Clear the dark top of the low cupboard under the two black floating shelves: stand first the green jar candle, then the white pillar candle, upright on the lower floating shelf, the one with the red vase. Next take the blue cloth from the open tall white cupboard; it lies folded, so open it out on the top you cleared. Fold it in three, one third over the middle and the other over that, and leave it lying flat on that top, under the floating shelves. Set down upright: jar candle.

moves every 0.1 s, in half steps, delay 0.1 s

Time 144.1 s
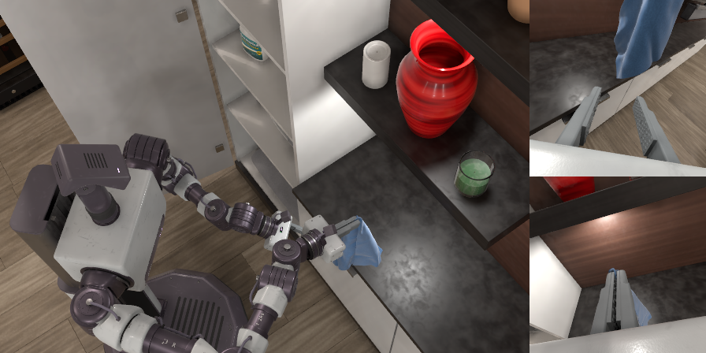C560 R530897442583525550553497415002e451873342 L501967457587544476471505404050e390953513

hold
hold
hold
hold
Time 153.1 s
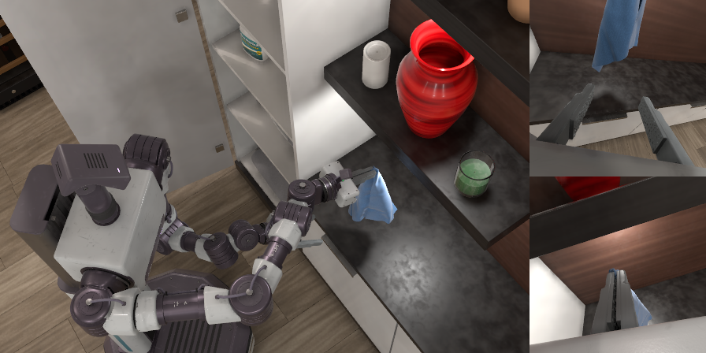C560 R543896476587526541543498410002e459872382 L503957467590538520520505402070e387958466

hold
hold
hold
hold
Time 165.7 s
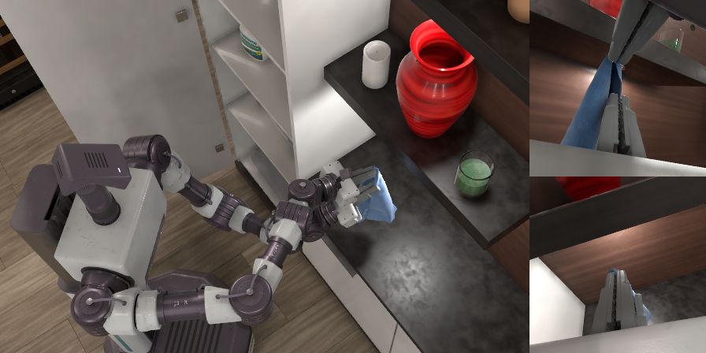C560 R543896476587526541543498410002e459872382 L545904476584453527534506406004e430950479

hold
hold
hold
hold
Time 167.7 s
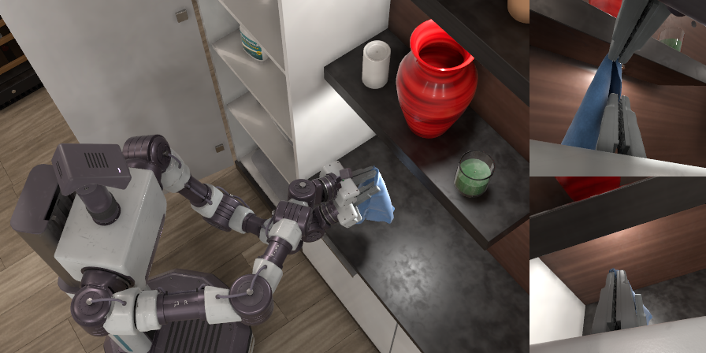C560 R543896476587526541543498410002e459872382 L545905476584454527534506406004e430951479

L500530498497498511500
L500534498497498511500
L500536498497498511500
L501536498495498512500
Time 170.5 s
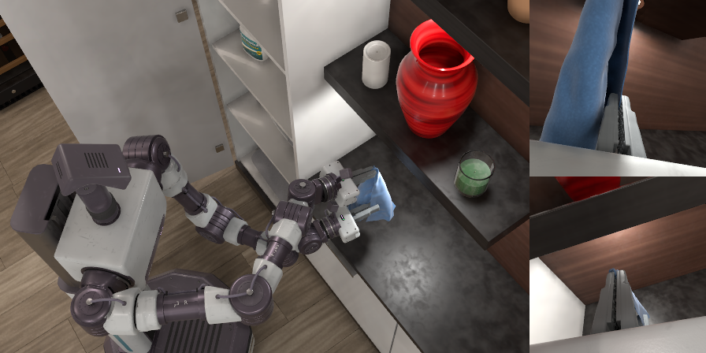C560 R543896476587526541543498410002e459872382 L547934475593487535536506407004e424952469

L497528497495500514500
L497522497495500512500
L498512499
L498504499499500502500
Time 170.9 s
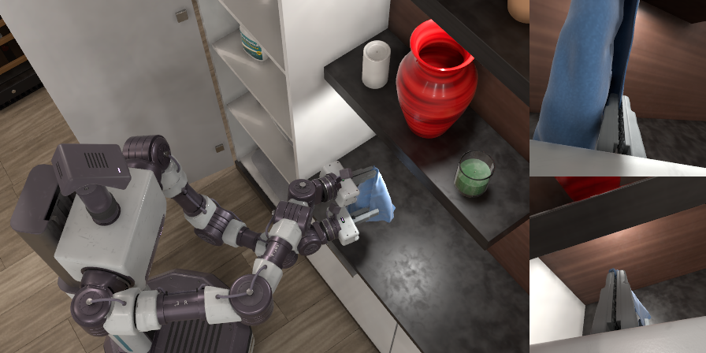C560 R543896476587526541543498410002e459872382 L547939474594496535535507407004e424952468

hold
hold
hold
hold
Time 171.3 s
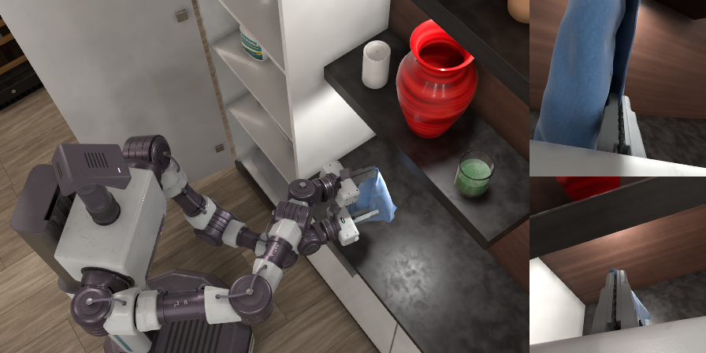C560 R543896476587526541543498410002e460872382 L547940474594497535535506407004e424952468

hold
hold
hold
hold
L498504499
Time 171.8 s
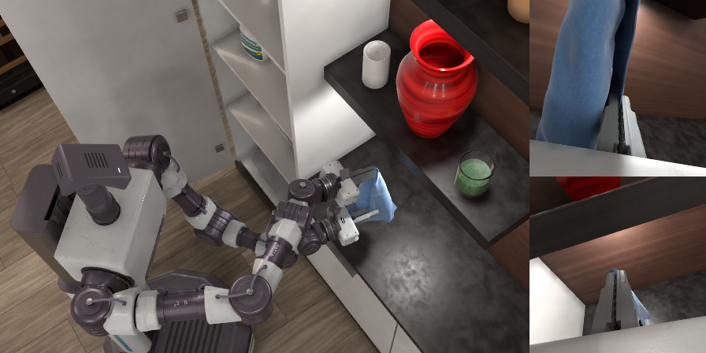C560 R543896476587526541543498410002e460872382 L547940474594497535535506407004e424952468

L498510499
L498518500
L498522500e505500505
L496524499
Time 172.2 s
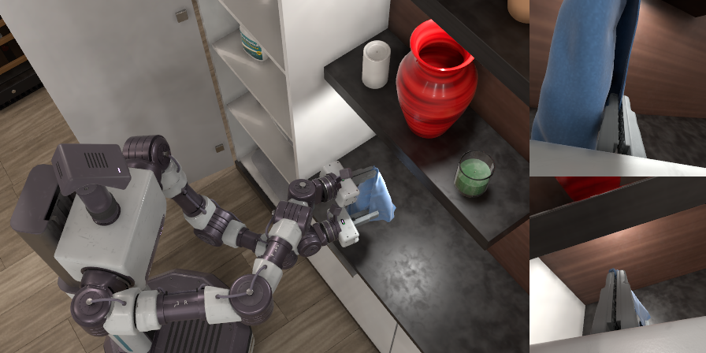C560 R543896476587526541543498410002e460872382 L548943474594497535535506407004e423952468

L496524499
L496524499
L498522499
L498518499
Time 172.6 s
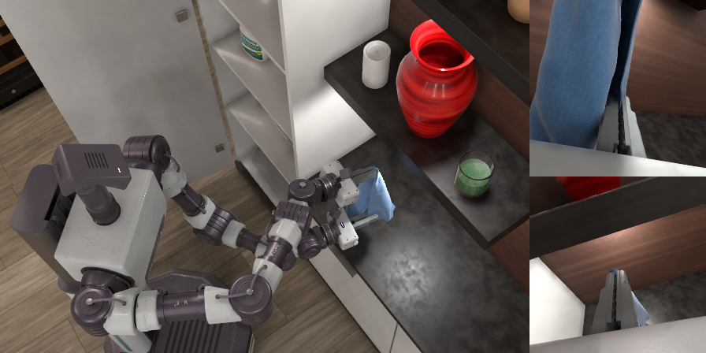C560 R543896476587526541543498410002e460872382 L547949474594497535535506407004e423953469

L498512499
hold
hold
hold
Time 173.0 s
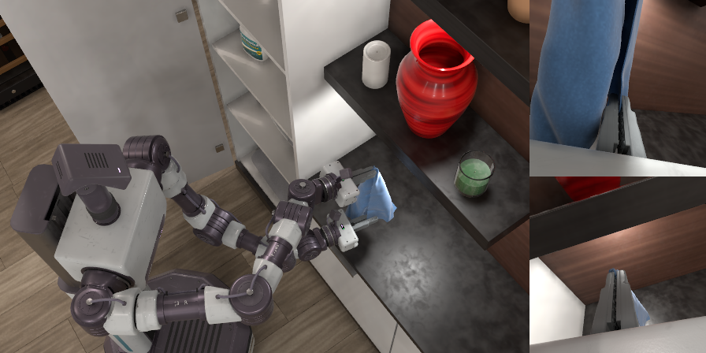C560 R543896476587526541543498410002e460872382 L547951474594497535535506407004e423953469

hold
hold
L498498499498500500495
hold
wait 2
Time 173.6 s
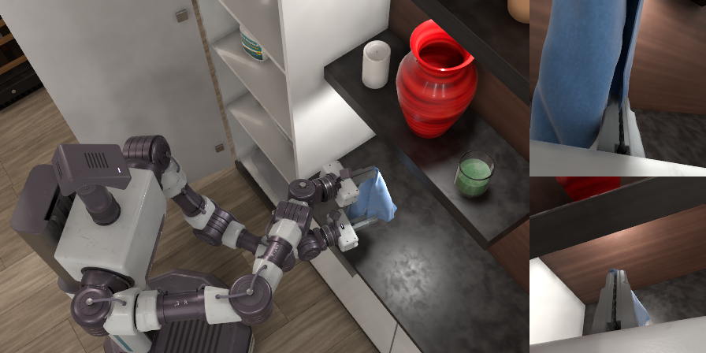C560 R543896476587526541543498410002e460872382 L547951474594498535535506406002e423953468

hold
hold
hold
hold
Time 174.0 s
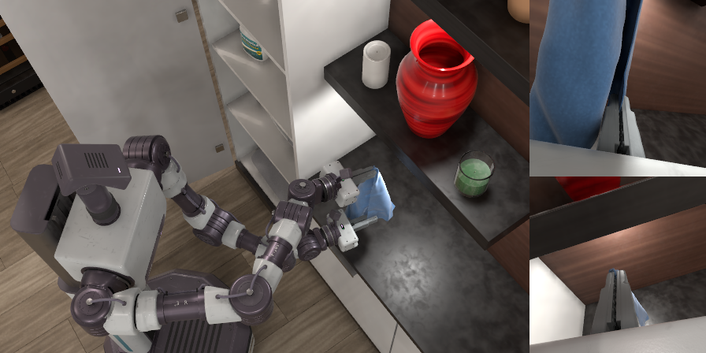C560 R543896476587526541543498410002e460872382 L547951474594498535535506406002e423953468

hold
hold
hold
hold
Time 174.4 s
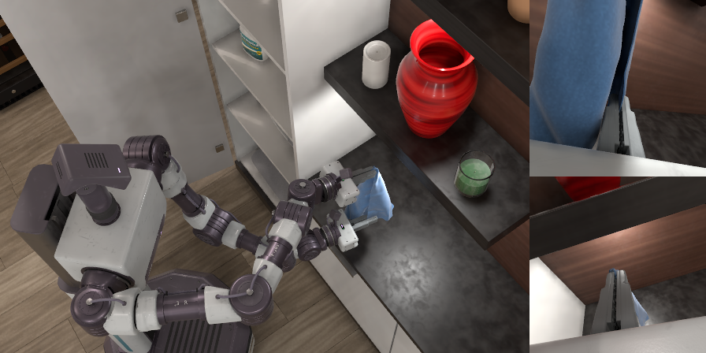C560 R543896476587526541543498410002e460872382 L547951474594497535535506406002e423953468

hold
hold
hold
hold
hold
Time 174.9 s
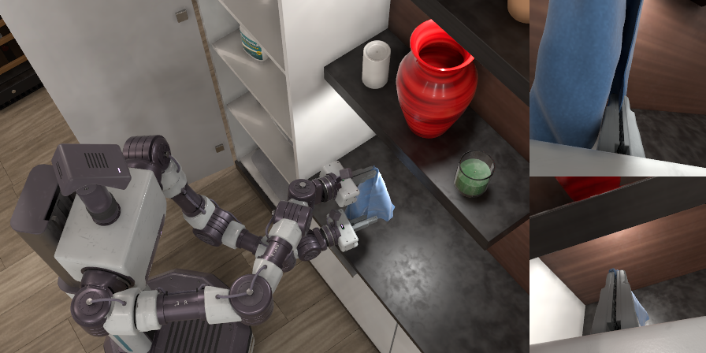C560 R543896476587526541543498410002e460872382 L547951474594497535535506406002e423953468

hold
hold
hold
hold
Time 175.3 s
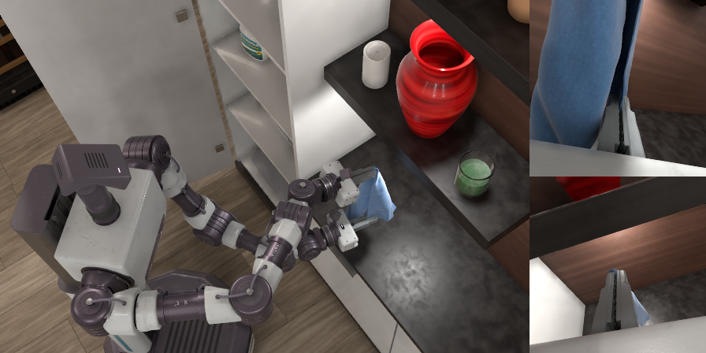C560 R543896476587526541543498410002e460872382 L547951474594497535535506406002e423953468

hold
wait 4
L498496500
hold
Re500506500 Le506508499
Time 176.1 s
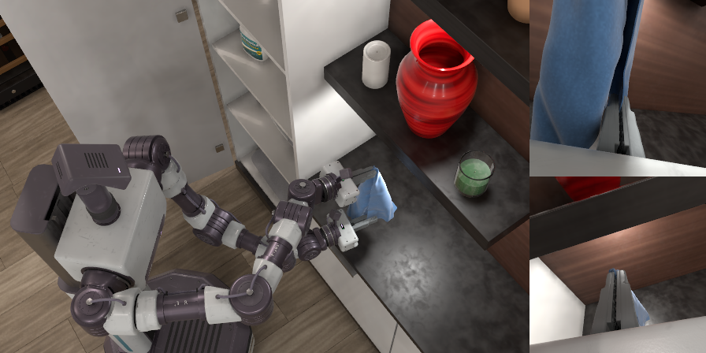C560 R543896476587526541543498410002e460872382 L547951474594497535535506406002e423953469

Re500510500 L498496499e508514498
R498496499e500512502 Le508522500
Re500512502 Le508524500
Re500516502 Le508528498
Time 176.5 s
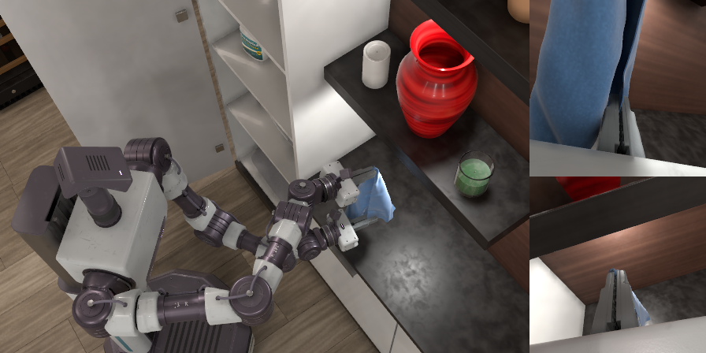C560 R543896476587526541543498410002e460874383 L547951475594498535535506406002e423957469

Re500518502 Le510530498
Re499520502 Le512534497
Re499520502 Le514536497
Re499520504 Le514536497
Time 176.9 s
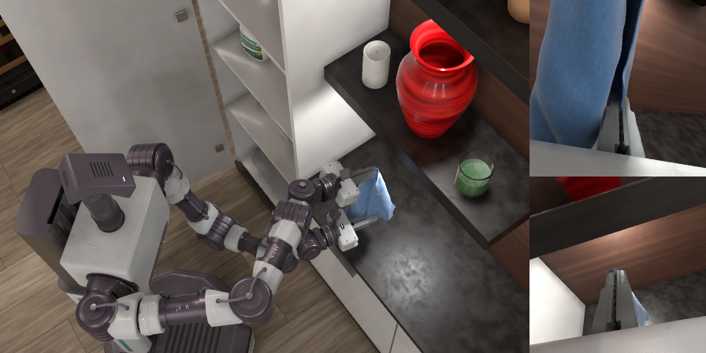C560 R543896476587526541543498410002e459878383 L547951474594498535535506406002e424964469

Re499520504 Le513536495
Re497520505 Le515536494
Re497520505 Le517536494
Re497520505 Le517536494
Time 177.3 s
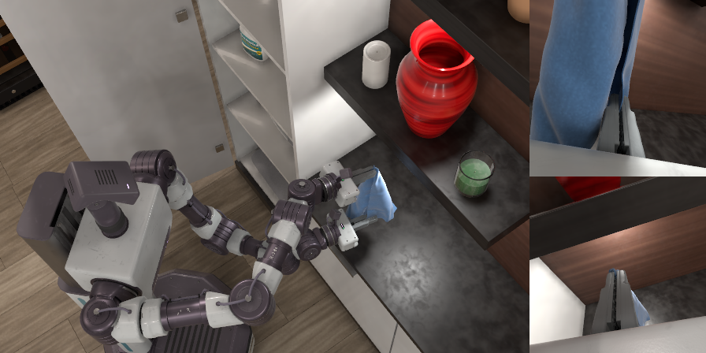C560 R543896476587526541543498410002e459880384 L547951475594498535535506406002e426970468

Re498520507 Le518534491
Re496522507 Le518534491
Re496520507 Le518534491
Re496520507 Le520534491
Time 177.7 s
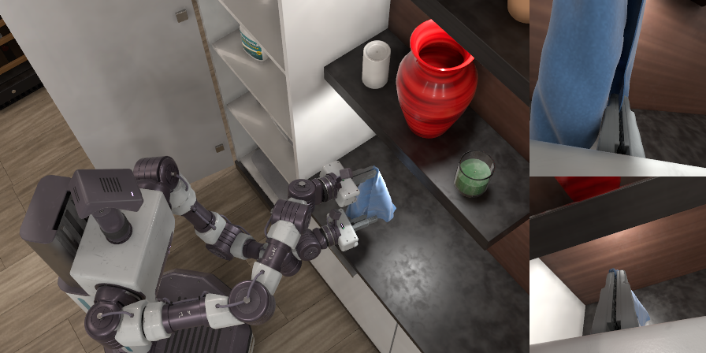C560 R543896476587526541543498410002e458884385 L547951475594498535535506406002e428977467

Re494520508 Le520532489
Re494520508 Le522530489
Re496516507 L498498499e518526491
Re495514505 Le515520492
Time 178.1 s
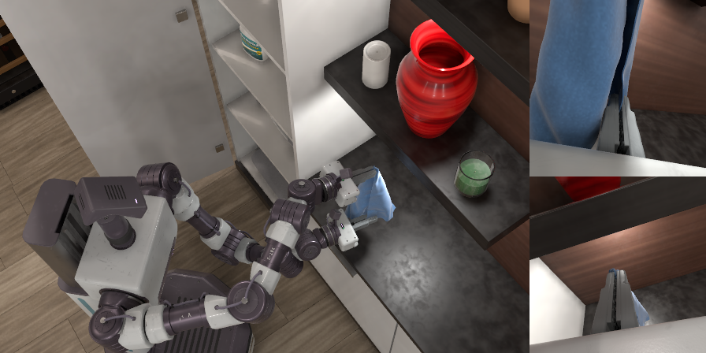C560 R543896476587526541543498410002e457889387 L547951474594498535535506406002e432985465

Re497512505 Le511514493
hold
R497500497e498506500 Le508506498
hold
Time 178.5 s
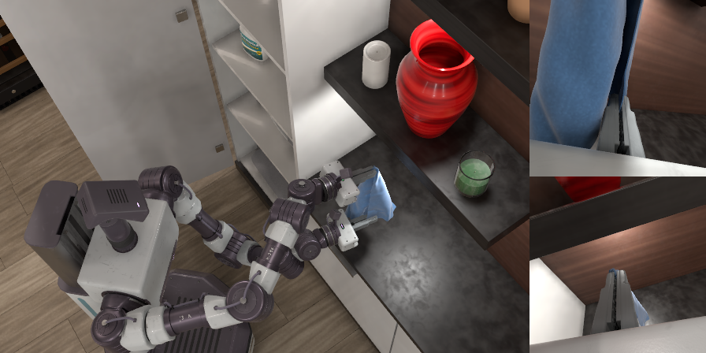C560 R543896476587526541543498410002e457890388 L547951475594497535535505406002e434987464

hold
R498498499
hold
hold
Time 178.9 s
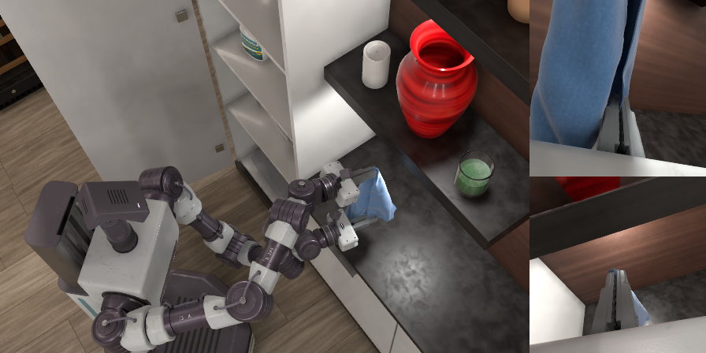C560 R543896476587526541543498410002e457890388 L547951475594497535535506406002e434988464

hold
hold
hold
hold
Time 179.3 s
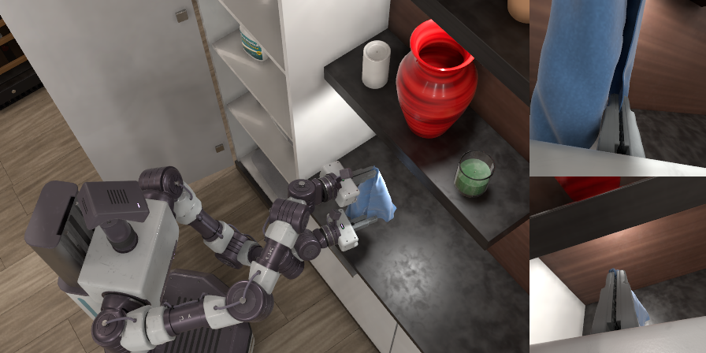C560 R543896476587526541543498410002e457890388 L547951475594497535535506406002e434988464

hold
hold
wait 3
R504498491501500498500 L495498497504500501500
R512498483 L493498496507502502500
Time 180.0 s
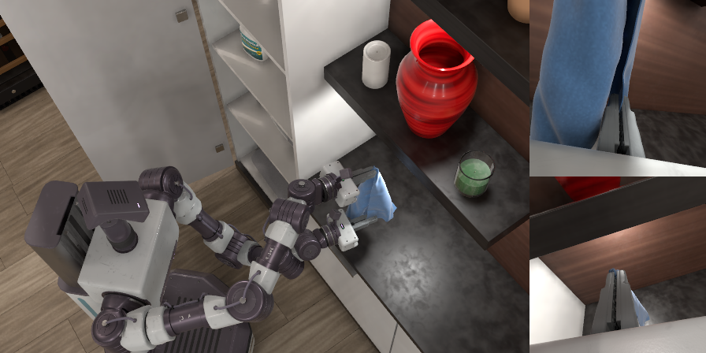C560 R543896476587526541543498410002e457890388 L547951475594497535535506406002e434988464

R522498472 L490496494511502503500
R528498464500502500500 L488492495513504503500
R532500461500504500500 L487490497515504504500
R532502461 L487490497516504506500
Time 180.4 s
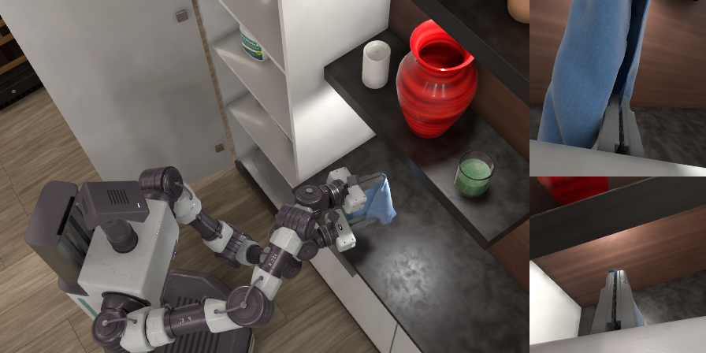C560 R549896470588525540542498409002e457891384 L545950474595497532532515407002e433989466

R532502461500504500500 L487488497518504506500
R531502459 L489488497520504505500
R527502460500504498500 L490486500520506505500
R525502461 L490484502520506507500
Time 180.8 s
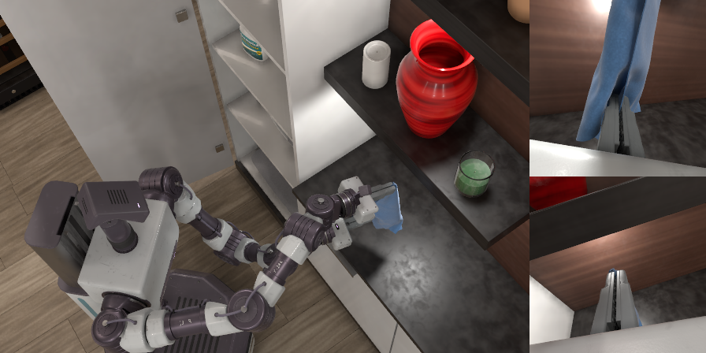C560 R556897462589525538540498408002e457891382 L544947473596497529529529409002e432990468

R525504461502504500500 L492484502522506507500
R524504461502504500500 L494482501524506506500
R523508459500504500500 L493480504525506508500
R523510459500504500500 L493476506527506508500
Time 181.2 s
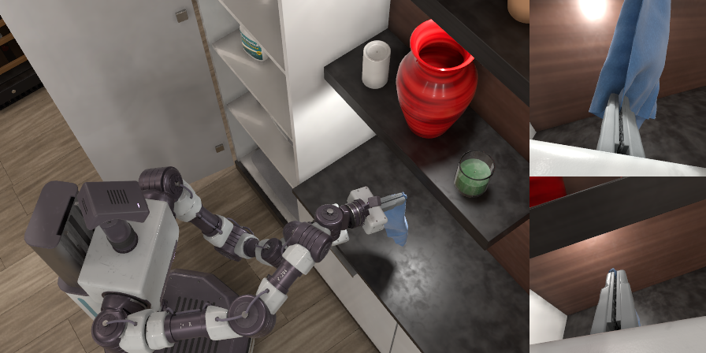C560 R561898455590525537538498408002e458892379 L543945473597497525524542413002e433990471

R525512457500504500500 L492472508529506509500
R525514457500504500500 L494470510531508509500
R523518457500504500500 L494466510531508511500
R523518459500504500500 L495464512533508508500
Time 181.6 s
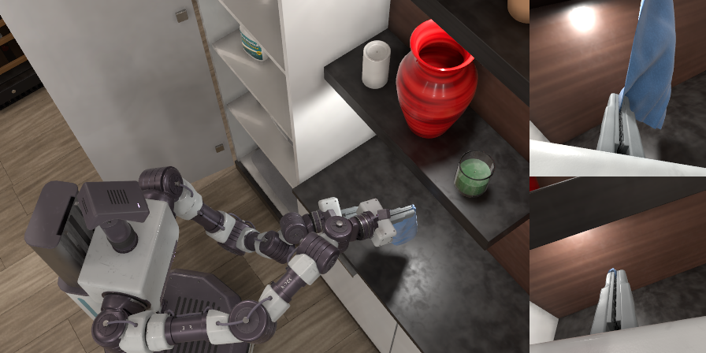C560 R567902446591525534536498407002e458895376 L542938475598499519515563424002e436988476

R521520460500506500500 L494464510535508510500
R518520463 L496466507535508510500
R515520470502504500500 L499466504535506510500
R514518472501504498500 L501470504535506510500
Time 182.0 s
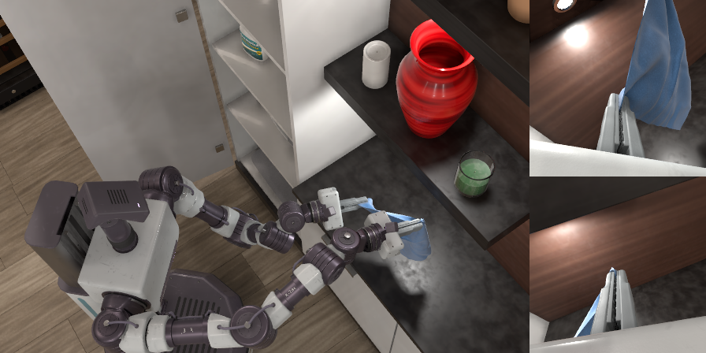C560 R571906439592525532533498406002e458897373 L542932476599502514507580441002e441986480

R510520475500504498500 L503474503535506508500e527480526
R506522476500504500500 L507474504537506508500
R503522479 L512476507537506509500
R501522477500502500500 L515478511537506509500
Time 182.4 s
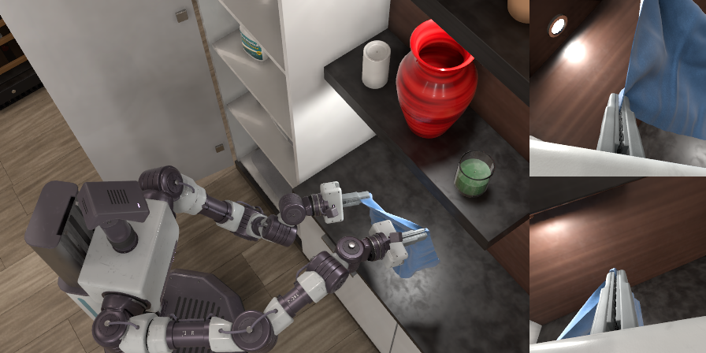C560 R573911435592525529531498405002e459900371 L545927476599504511500593463002e447982485

R497524478500502500500 L517478512539506509500
R495524479500504502500 L519478512539506509500
R493522481 L519480512535506508500
R492518483499502502500 L517484510531506507500
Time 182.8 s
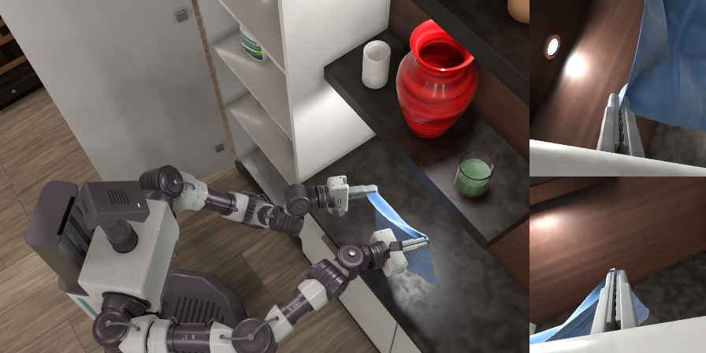C560 R573916431593526528529498404002e458903367 L549924478599508509493599488002e451977493

R491516488 L512488507524504506500
R492510494 L507490504517504504500
R495506497 L502494501511502502500
hold
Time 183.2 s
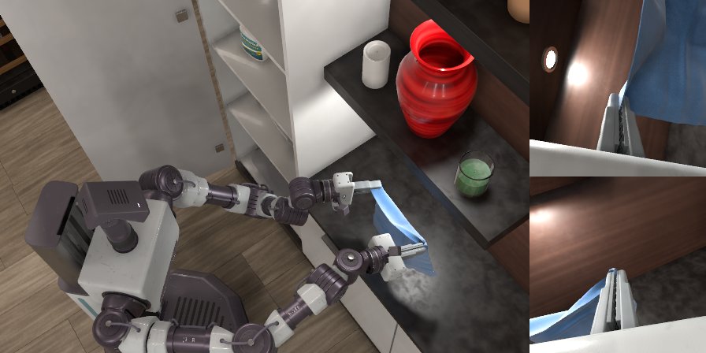C560 R572919429592527527529498404002e458905365 L552923479599510507490599501002e452975498

hold
hold
hold
hold
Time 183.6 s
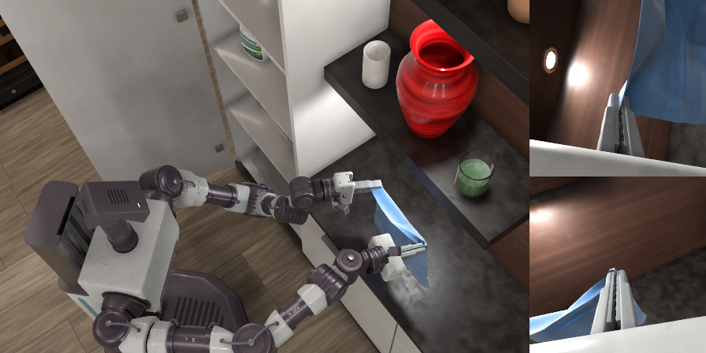C560 R572919429592527527529498404002e458905365 L552923479599510507490599502002e452975498

hold
hold
hold
hold
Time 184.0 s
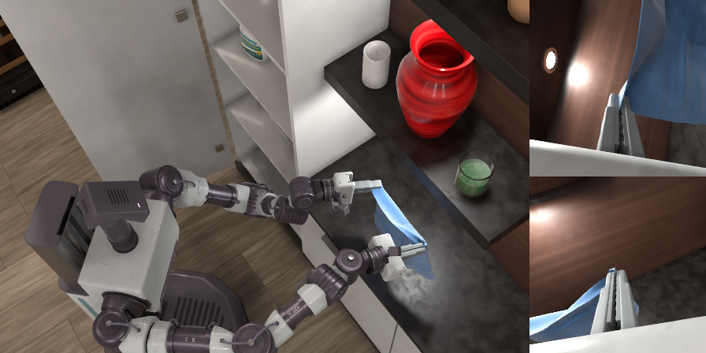C560 R572919429592527527529498404002e458905365 L552923479599510507490600502002e452975498

hold
hold
hold
hold
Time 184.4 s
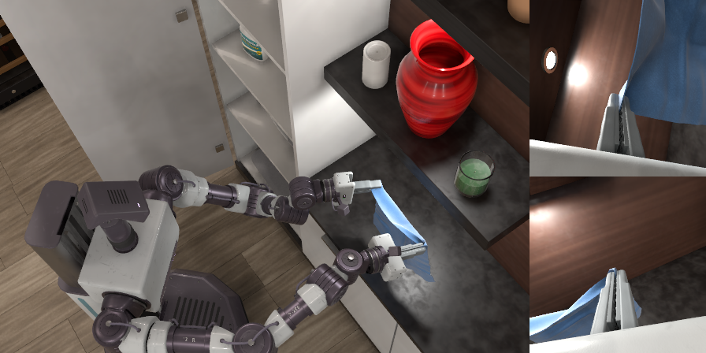C560 R572919429592527527529498404002e458905365 L552923479599510507490600502002e452975498

hold
hold
hold
hold
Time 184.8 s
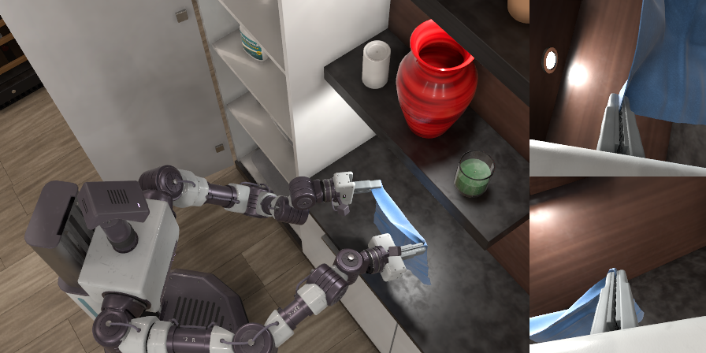C560 R572919429592527527529498404002e458905365 L552923479599510507490600502002e452975498

hold
hold
hold
R495498495 L506496499507500502500
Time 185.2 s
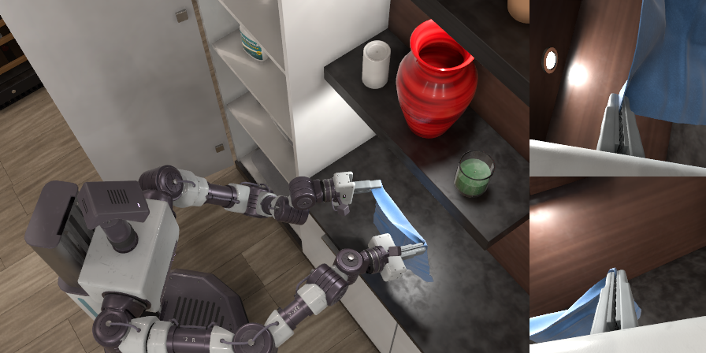C560 R572919429592527527529498404002e458905365 L552923479599510507490600502002e452975498

R495500495500502500500 L515496501515500504500
R494504491 L526496504526500506500
R494508491 L532498507534500506500
R491508490 L536498506537500508500
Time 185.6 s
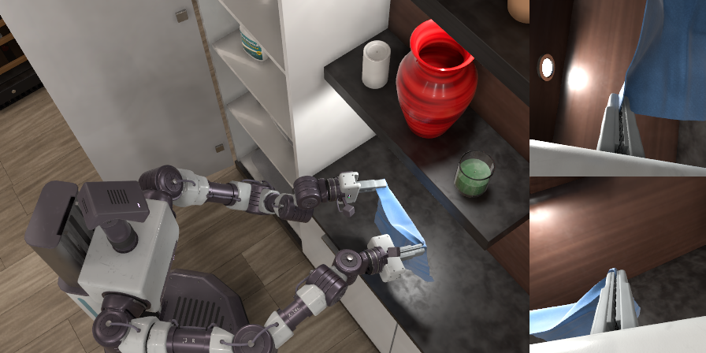C560 R572920428593527527528498404002e458905364 L557923480599512509487598517002e455971501

R490506492500502500500 L538498503537500509500
R490504492 L537496501537502509500
R490506494 L535496500537504509500
R492506492 L535498500535504508500
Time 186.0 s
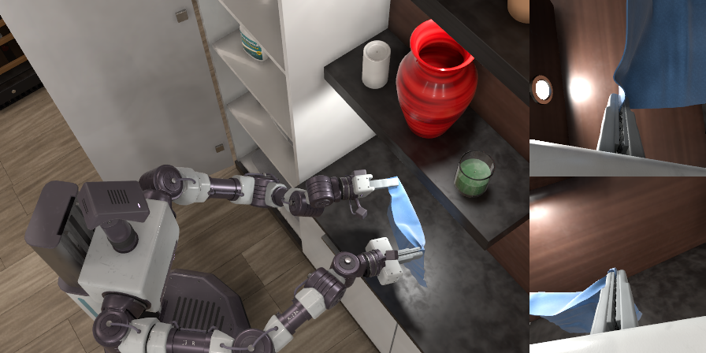C560 R570922427593527526527498404002e458906362 L566924480598515512481589542002e459966503

R492506492 L534498498533504508500
R490506492 L534500496533504508500
R490506494500502502500 L532496496533504508500e518480491
R490506494 L532498496531504507500
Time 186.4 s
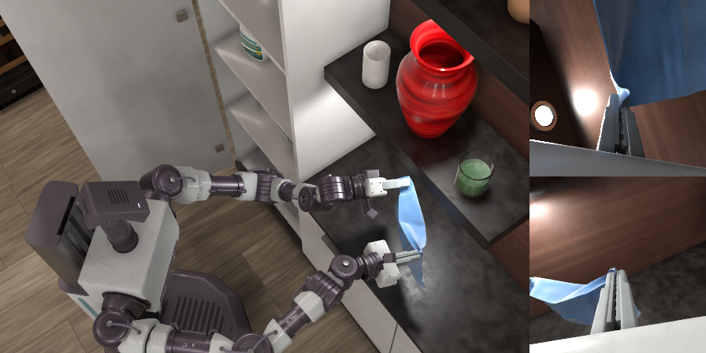C560 R569923426593527525527498404002e457907360 L573925479597518514478575562002e462961504

R490504494 L532498494529506507500
R490506492 L531498491529506507500
R492506492 L531498491529506507500
R490506494 L530498489528504506500
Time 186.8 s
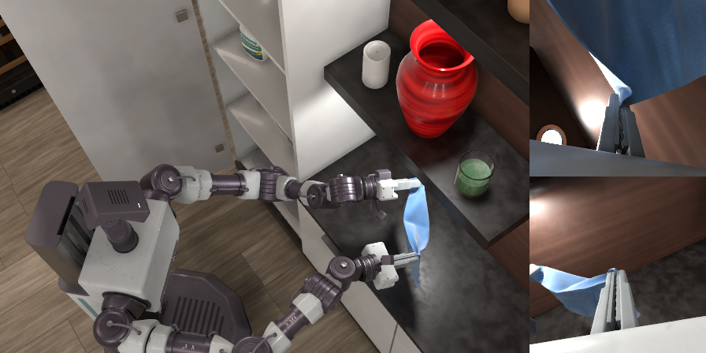C560 R568925425593528525527498404002e457908358 L580926478597520514477560576002e466957503

R490504494 L530498489526504506500
R490504494 L528496487524506506500
R491504496498500500500 L527496485524508506500
R491504496 L527500483524508506500
